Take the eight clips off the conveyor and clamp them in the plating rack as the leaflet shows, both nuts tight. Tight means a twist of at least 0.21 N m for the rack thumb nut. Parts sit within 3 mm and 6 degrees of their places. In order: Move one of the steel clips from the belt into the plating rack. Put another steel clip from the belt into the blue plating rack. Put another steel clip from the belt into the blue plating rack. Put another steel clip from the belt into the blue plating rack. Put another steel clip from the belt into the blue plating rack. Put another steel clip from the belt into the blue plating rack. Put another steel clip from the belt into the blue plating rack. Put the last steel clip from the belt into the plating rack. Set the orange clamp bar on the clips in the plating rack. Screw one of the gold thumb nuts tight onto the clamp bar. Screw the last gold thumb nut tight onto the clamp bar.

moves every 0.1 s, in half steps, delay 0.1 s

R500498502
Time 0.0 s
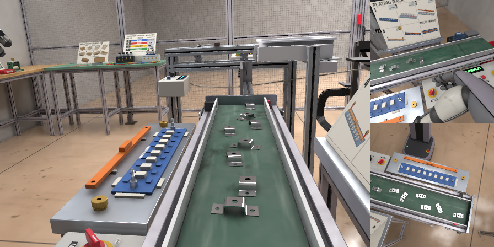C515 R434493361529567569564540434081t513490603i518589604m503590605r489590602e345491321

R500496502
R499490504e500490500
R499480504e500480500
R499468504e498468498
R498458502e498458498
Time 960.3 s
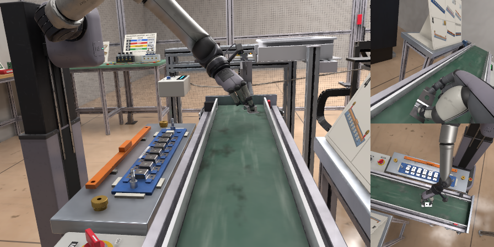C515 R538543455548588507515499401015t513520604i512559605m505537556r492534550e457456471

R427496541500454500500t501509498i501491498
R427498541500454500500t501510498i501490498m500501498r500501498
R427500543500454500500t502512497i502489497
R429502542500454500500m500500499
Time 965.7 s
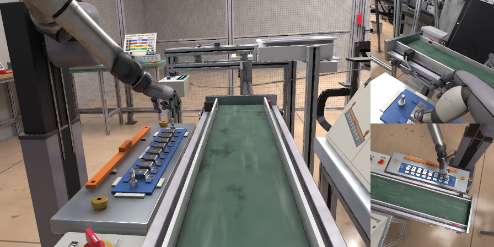C515 R484551485508588547599499483027t513512604i513566606m505537562r492534555e414460440

hold
B499496500
B495485501
B491471501
B487459501
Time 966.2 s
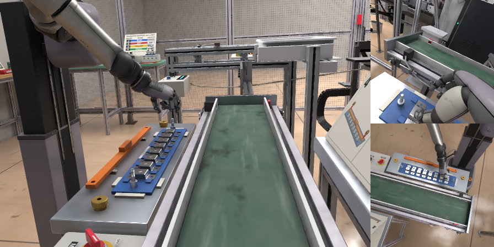C515 R483551484508588547599500484027t513512604i513566606m505537562r492534555e412460437

B484451502
B483448502
B484450502
B487458501
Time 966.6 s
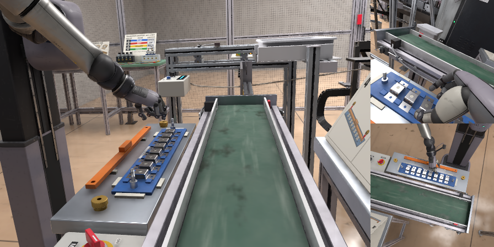C515 R473551464508588547599499484027t513512604i513566606m505537562r492534555e403460418

B491471501
B496486501
hold
hold
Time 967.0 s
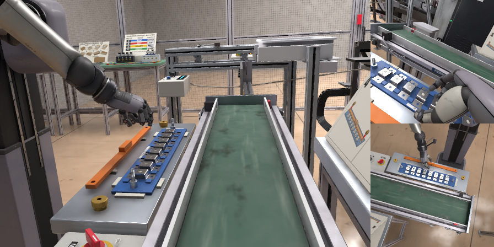C515 R467551451508588547599499484027t513512604i513566606m505537562r492534555e398460406

hold
hold
hold
hold
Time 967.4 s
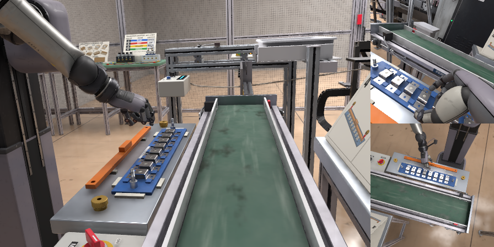C515 R468551452508588547599500484027t513512604i513566606m505537562r492534555e398460406

hold
hold
Rt500499500i500502500m500500501
Rt500493501i502509501m499501512
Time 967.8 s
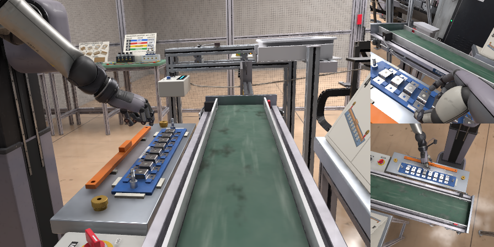C515 R468551452508588547599499484027t513512604i513566606m505537562r492534555e398460406

Rt500487501i504515501m499515532
Rt500483500i506519499m499542540
Rt500487499i505513498m501550530
Rt500490498i504508498m501540512
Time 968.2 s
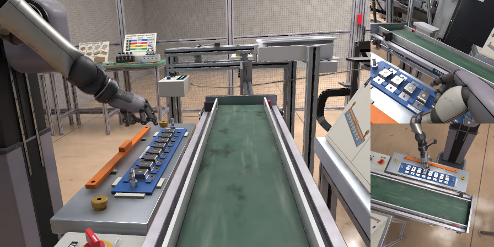C515 R468551452508588547599499484053t513500605i516581606m504549593r492534555e398460406

Ri502503499m501517500
Rm500507499
Rt500503501i500499501m500499500
R492502500496500501500t500511501i500490501m500490500
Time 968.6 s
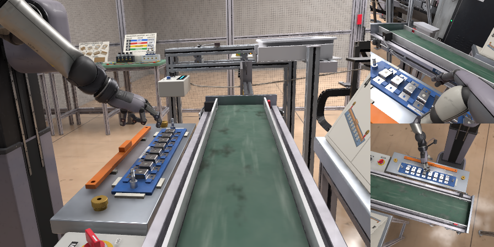C515 R468551452508588547599499484081t513490604i520589604m505587605r492534555e398460406

R480504502490500501500i500488501m500487500
R465510502482500503500t500512500i500489500m500488500
R452516501474500505500t500509499i500491499m500488500
R451518502474500505500t500510500i500489500m500488500
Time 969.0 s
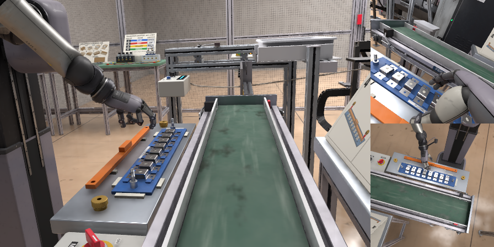C515 R464552452507590542599499484062t513502605i520577606m505576605r492534555e398458407

R459518501478500504500t500512500i500488500m500488500
R473514501485500504500t500504500i500499500m500499500
R487508499492500502500t500499500i500499500m500499500
Rt500503500i500496500m500498500
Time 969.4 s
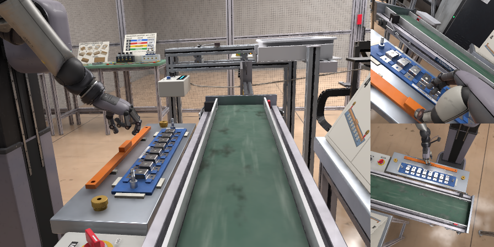C515 R457556451505595530599500484038t513514605i520565605m505564605r492534555e402453410

Ri500495500
Ri500495500
Rt500503500m500498500
R499506504t500504500i500496500m500497500
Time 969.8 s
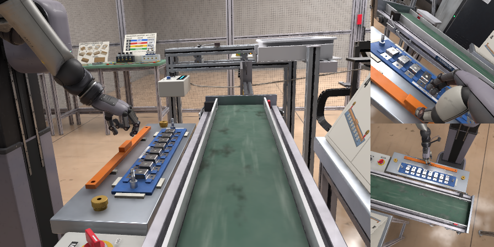C515 R456556451505596529599500484034t513516605i520563605m505562605r492534555e403453410

R497518503t500504499i500498499
R497532503t500501500i500499500m500499500
R498540501t500503500i500498500m500499500
R500538500t500499500i500501500
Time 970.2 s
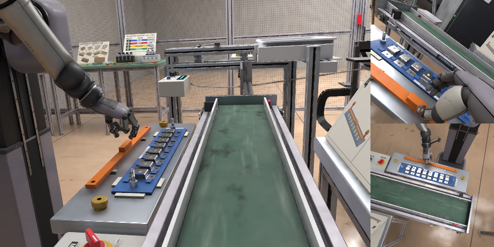C515 R456559451504596529599500485027t513519604i520559605m505559605r492534555e404456409

R501528502t500501500i500499500
R501516502
hold
hold
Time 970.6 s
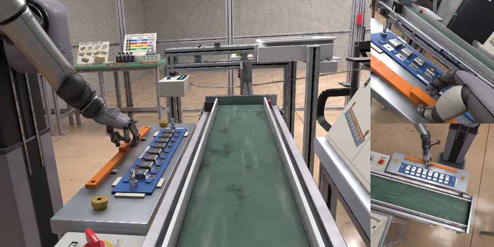C515 R456565451505596529599500484027t513520604i520559605m505559605r492534555e405462407

hold
Rt500505500i500495500m500495500
hold
Ri500495500m500495500
Rt500504500i500495500m500495500
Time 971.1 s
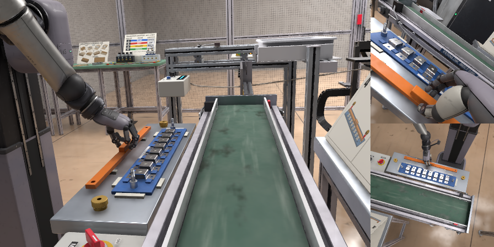C515 R456565451505596529599500484020t513523605i520555605m505556605r492534555e405462407

Rt500504500i500495500m500495500
Rt500504500i500495500m500495500
R499500502t500502499i499498499m500499499
Rt500509497i499496498m500497498r500500499
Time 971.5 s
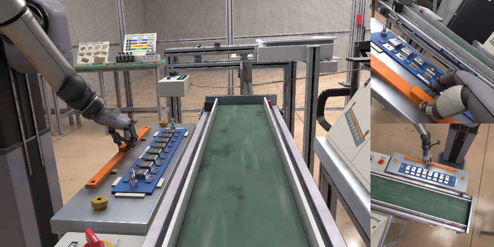C515 R456565451505596529599500484013t513526605i520551606m505552606r492534555e405462407

Rt501515494i498493497m500494496r500500497
Rt501517494i499492497m500492496
R501494502
R502482501t501515495i499491497r500500498
R509466502r500500498
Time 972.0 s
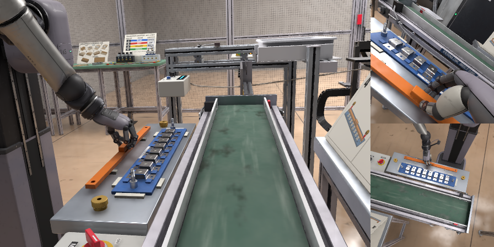C515 R456565451505596529599500484011t513527604i520551605m506551605r492534552e405462407

R527450499r500500498
R545438496
R560436491498502501500t502516495i498492498m499492497r500500498
R570444490
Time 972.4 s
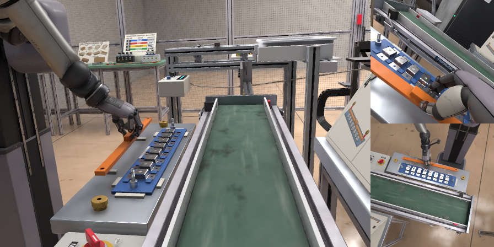C515 R461556450505596529599500484011t512527604i520551605m506551605r492534550e406455410

R578462490
R576480491t503515495i499492497r500501498
R559500494
R534512496
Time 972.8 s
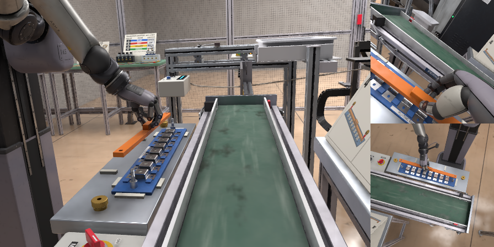C515 R475550448504596528599500484011t513527604i520551606m505551605r492535548e412448417

hold
Rt502516494m500493497r500501499
hold
hold
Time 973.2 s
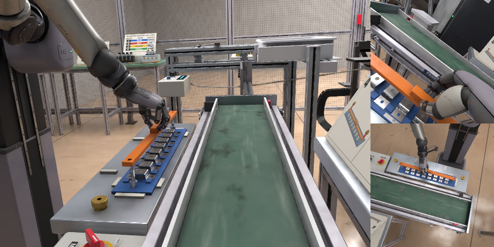C515 R478552447504596528599500484011t513527604i520551605m505551605r492535547e415450417

hold
R500500500502500499500
R500504500
R500506500504498499500
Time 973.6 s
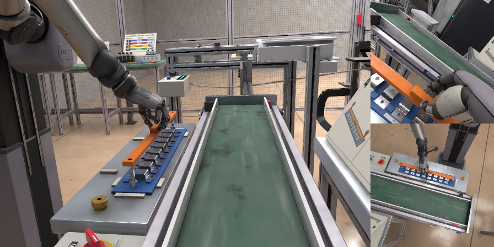C515 R478552447505596529599500484011t513527604i520551605m505551605r492536547e415450417

R500506500504498499500
hold
hold
hold
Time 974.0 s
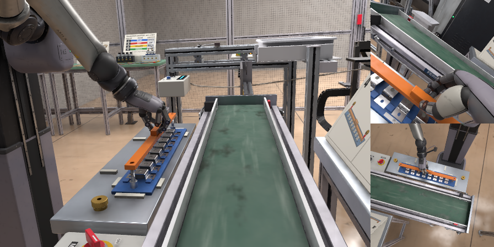C515 R478554447505595530599500485011t513528604i520551605m505551605r492536547e414453415

hold
hold
hold
hold
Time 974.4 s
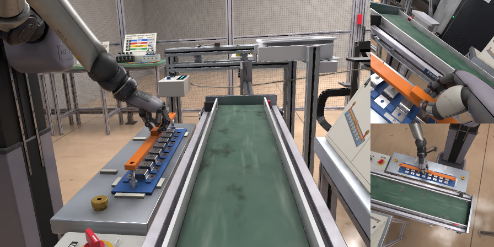C515 R478554447505595530599500485011t513527604i520551605m505551605r492536547e414453415

hold
R497500503
R497504503
R499506502
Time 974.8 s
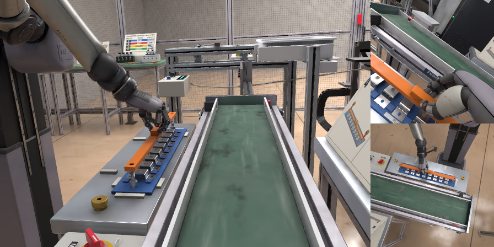C515 R478554447505595530599500485011t513528604i520551605m505551605r492536547e414453415

R499508502
R498514501
R498520501
R500522500
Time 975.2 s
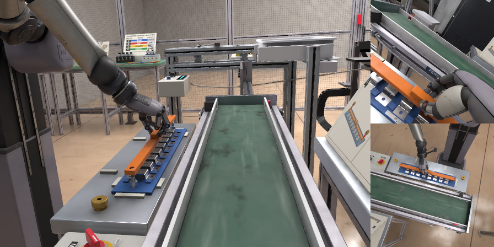C515 R478557447505595531599500485011t513528604i520551605m505551605r492536547e415455414

R501520502
R499516502
R499512502
R499506502
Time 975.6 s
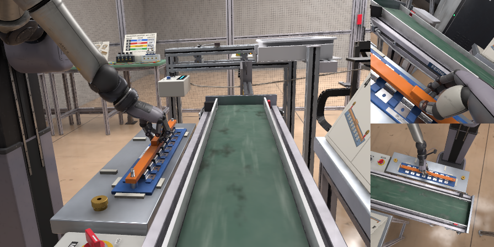C515 R478561447505595531599500485011t513528604i520551605m505551605r492536547e416459413

hold
hold
hold
Rt500508498i499496499m500496499
Rt501500500i500499500m500499500
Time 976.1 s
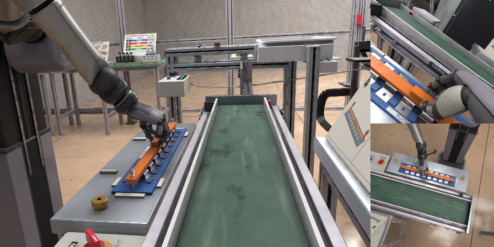C515 R478561447505595530599500485011t513528604i520551605m505551605r492536547e416460413

Rt500499500i500502500m500502500
Rt500498500i500503500m500503500
Rt500497500i500504500m500504500
Rt500492500i500508500m500508500r500499502
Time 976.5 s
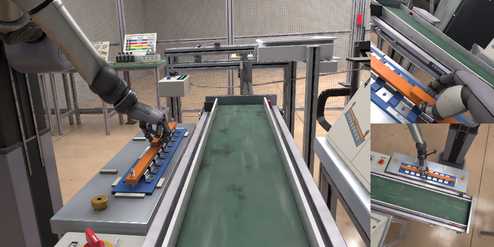C515 R478561447505595531599500485016t513525604i520554606m505554605r492536547e416460413

R501500502t500485500i500514500m500514500r500499504
Rr500500505
Rt500492500r500499505
Rr500499504
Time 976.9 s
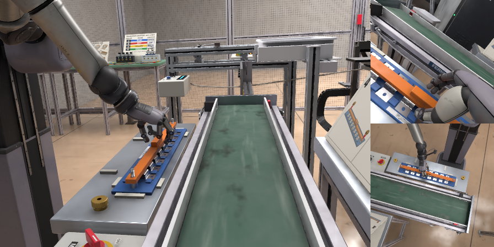C515 R478561447505595531599500485042t513512605i520567606m505567605r492535551e416460413

Rm500501500r500499504
hold
hold
hold
R499492502
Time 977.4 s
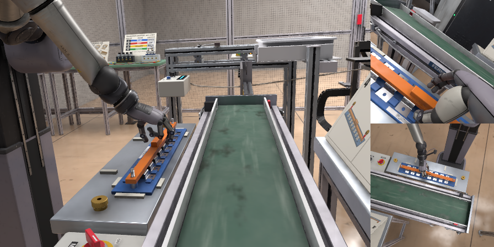C515 R478561447505595531599500485045t513510605i520568606m505568605r492534555e416460413

R499482502
R500464506500496500500
R499448513498488501500
R499442527496478501500
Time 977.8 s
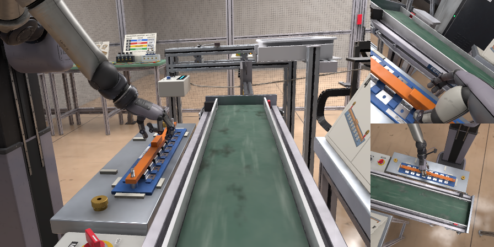C515 R478557448504595531599500486045t513510605i520568606m505568605r492534555e416457413

R499452546492468500500
R499468561492462500500
R501484568492458500500
R502494572492458500500
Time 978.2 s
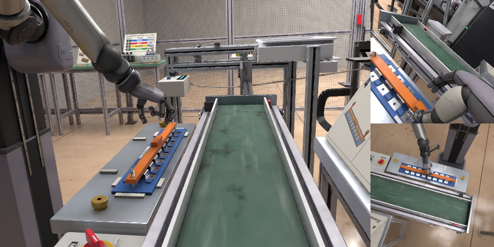C515 R477550456499596527600500506045t513510605i520568606m505568605r492534555e416449418

R500498573491458498500
R499498575493458498500
R499498575493458498500
R498498573493458496500
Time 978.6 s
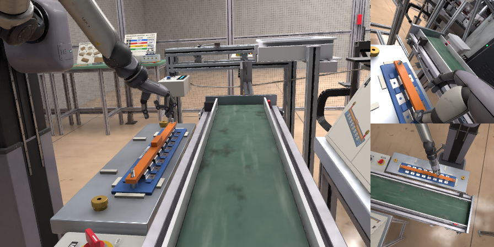C515 R477549468493598520595500532045t513510605i520568606m505568605r492534555e422448423

R500498573493458496500
R498498573493458496500
R499498575495458495500
R499498575495458495500
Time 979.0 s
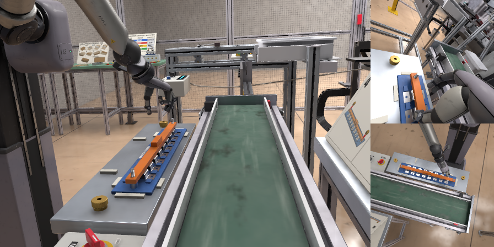C515 R477549481491599513583500556045t513510605i520568606m505568605r492534555e429448429

R498498573494458493500
R498498573494458493500
R496500574494458493500
R496500574496458493500
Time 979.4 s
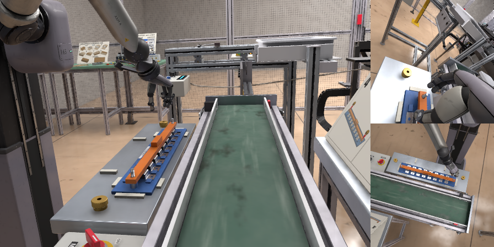C515 R477549494492599507565500576045t513510605i520568606m505568605r492534555e435449435

R496500574496458493500
R498500573496460493500
R498504571496460493500
R496516566498458492500
